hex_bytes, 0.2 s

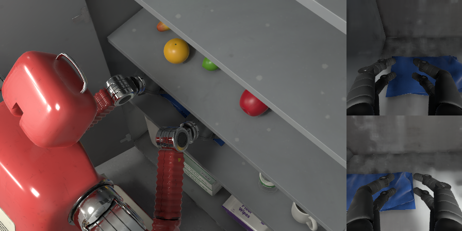R 26 1542 804, 60 56 58, 69 0 -72, 40, tips 19 -28 147, 18 28 147, -18 29 147, -18 -28 147. L -133 1543 968, 61 56 55, 67 0 -74, 36, tips 18 26 146, 18 -26 146, -18 -26 147, -18 26 146. Camera 2071, -7 88 47, 100 8 0

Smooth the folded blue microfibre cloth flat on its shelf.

78788785183E81C7C0B587FF82E7FA8007CA7F48007C37F38008427F483D9668EC76C7CB870BAA8007E37FA80082E7FA8008357F48007CE7F4
